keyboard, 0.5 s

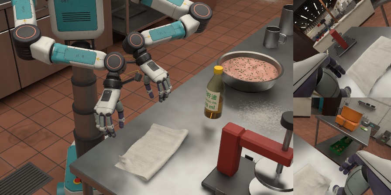R -96 784 999, 23 96 -14, -50 0 -87, 38, tips 15 21 122, 21 74 123, 4 74 123, -13 75 120, -28 77 107. L 43 782 1196, 11 99 -10, -74 15 66, 33, tips 15 -24 122, 21 -72 123, 4 -72 123, -13 -72 120, -28 -74 108. Camera 914, 0 55 84, 100 -1 0

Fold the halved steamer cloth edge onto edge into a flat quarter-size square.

R> d1 r1 z27 thumb 0 -10 0 index 0 9 0 middle 0 10 0 ring 0 9 0 little 0 9 -2 L> r1 z32 thumb 0 12 0 index 0 -12 0 middle 0 -12 0 ring 0 -12 0 little 0 -10 -2
